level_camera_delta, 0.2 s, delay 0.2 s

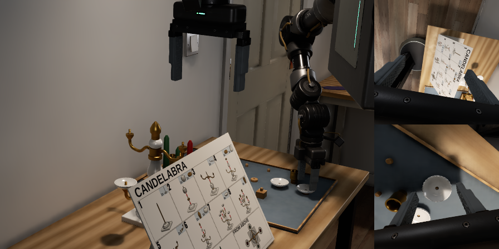R 384 661 1520, 0 100 0, 24 0 -97, 71. L 38 199 871, 0 100 0, -83 0 55, 110. Camera 1507, 1 31 95, 100 -3 0

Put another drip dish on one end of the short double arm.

R499522500500500500500 L500500500
